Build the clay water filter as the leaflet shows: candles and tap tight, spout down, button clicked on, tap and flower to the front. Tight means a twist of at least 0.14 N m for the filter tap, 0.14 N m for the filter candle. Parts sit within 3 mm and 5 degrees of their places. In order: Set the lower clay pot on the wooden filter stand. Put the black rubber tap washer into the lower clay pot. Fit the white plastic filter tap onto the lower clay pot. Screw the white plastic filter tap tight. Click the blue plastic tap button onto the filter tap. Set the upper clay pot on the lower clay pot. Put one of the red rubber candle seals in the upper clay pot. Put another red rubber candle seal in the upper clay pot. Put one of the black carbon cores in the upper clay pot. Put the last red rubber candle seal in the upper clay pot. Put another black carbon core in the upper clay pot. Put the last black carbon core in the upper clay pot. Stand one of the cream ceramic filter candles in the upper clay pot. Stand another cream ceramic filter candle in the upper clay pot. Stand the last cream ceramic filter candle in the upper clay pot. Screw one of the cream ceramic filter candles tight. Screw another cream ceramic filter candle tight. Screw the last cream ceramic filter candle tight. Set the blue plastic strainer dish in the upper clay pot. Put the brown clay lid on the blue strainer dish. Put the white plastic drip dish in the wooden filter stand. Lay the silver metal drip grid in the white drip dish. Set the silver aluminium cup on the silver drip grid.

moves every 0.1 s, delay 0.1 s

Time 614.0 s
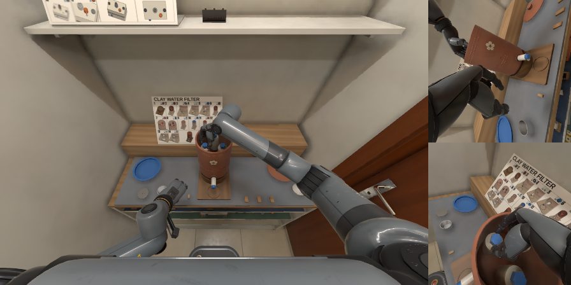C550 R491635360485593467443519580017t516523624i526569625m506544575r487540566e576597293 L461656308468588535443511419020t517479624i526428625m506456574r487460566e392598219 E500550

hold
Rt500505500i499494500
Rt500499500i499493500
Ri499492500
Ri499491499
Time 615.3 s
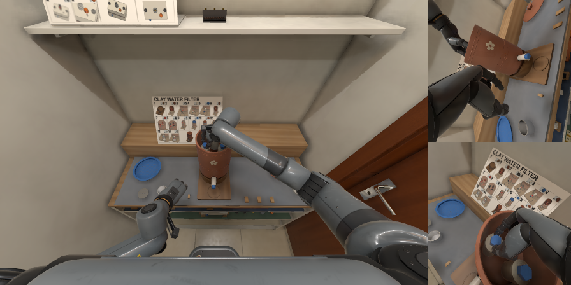C550 R491635360475593474470518594010t514526623i525560626m506544572r487540564e576602288 L461657308468588535443511419020t517479624i526428625m506456574r487460566e392598219 E500550

R503502497499517499500m500500497
R502502497499517499500m500500497r500500497e496505496
R502502497499518499500
R502502497499518500500t505516496m500500497r500501497
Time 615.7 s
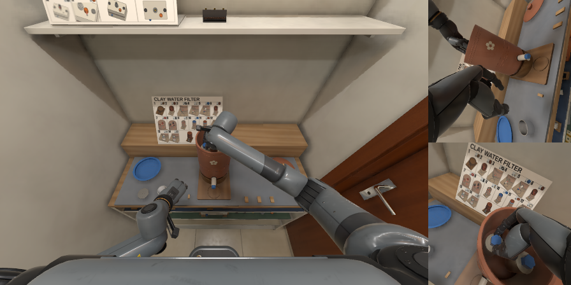C550 R491635359470593481495518598009t514526623i525560626m506544568r487540560e574605286 L461657308468588535443511419020t517479624i526428625m506456574r487460566e392598219 E500550

R501502497499517500500
R501502497499517499500m500500497r500501498
R501502497499517499500
R501502497499517500500
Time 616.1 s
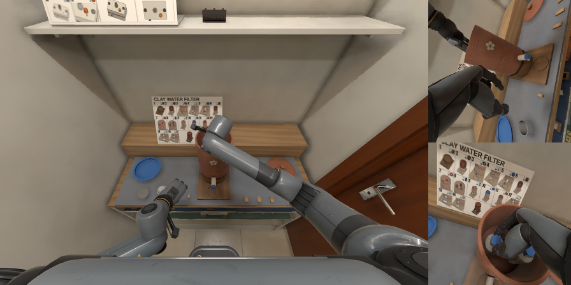C550 R491635359466593490521518596010t515526623i525560626m506544565r487541558e570608284 L461656308468588535443511419020t517479624i526428625m506456574r487460566e392598219 E500550

R500502497499517500500m500501499r500501499
R500502497499518500500
R500502497499516500500
R500502498499512500500e492500501
